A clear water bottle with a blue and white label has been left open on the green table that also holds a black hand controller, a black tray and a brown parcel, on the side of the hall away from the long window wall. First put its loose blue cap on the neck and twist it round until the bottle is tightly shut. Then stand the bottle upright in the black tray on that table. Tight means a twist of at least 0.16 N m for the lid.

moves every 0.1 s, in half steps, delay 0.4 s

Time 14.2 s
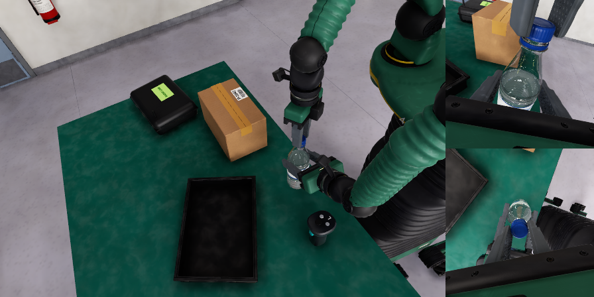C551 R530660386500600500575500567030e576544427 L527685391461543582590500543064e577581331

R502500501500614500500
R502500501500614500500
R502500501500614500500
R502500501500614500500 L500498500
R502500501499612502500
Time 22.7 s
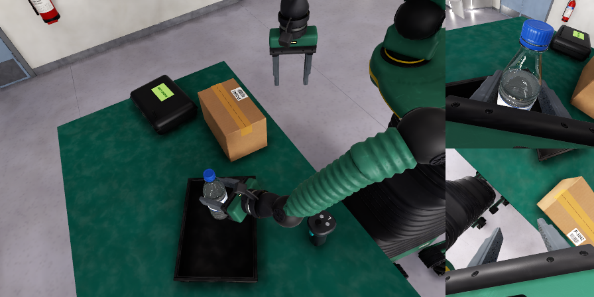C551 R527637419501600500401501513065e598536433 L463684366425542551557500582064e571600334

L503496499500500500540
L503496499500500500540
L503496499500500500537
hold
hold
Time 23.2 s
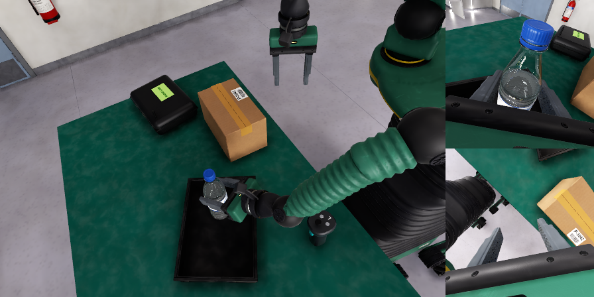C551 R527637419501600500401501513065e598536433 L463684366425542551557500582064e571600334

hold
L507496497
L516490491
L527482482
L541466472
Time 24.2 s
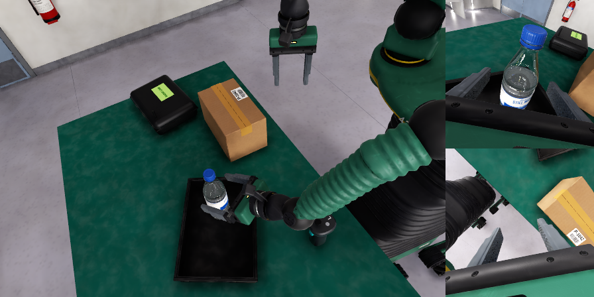C551 R527637419501600500401501513065e598536433 L471678361425542551556500583105e574590330

L537466474
L524476483
L513486492
L506492499
hold
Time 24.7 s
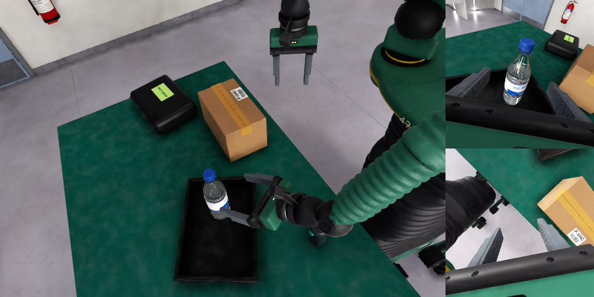C551 R527637419501600500401501513065e598536433 L484666351425543551556500583105e582574324

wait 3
L500498500
hold
hold
L503496499
hold
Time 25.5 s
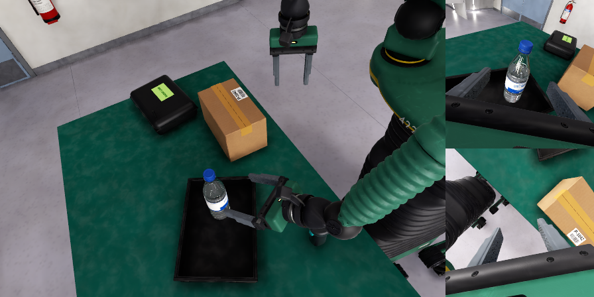C551 R527637419501600500401501513065e598536433 L486665350425543551556499583105e583573324

hold
hold
hold
hold
hold
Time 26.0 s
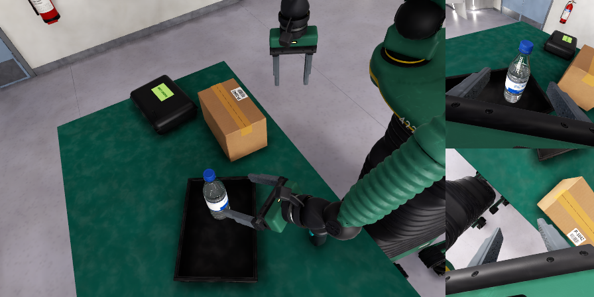C551 R527637419501600500401501513065e598536433 L486665350425543551556499583105e583573324

hold
hold
hold
hold
hold
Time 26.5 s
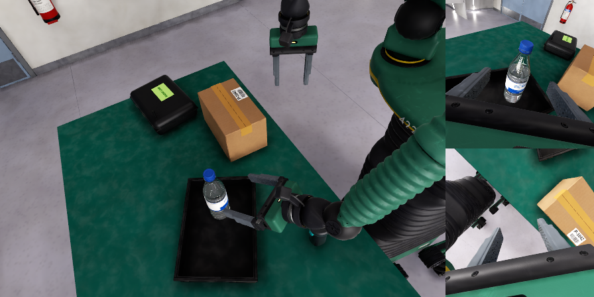C551 R527637419501600500401501513065e598536433 L486665350425543551556499583105e583573324

done
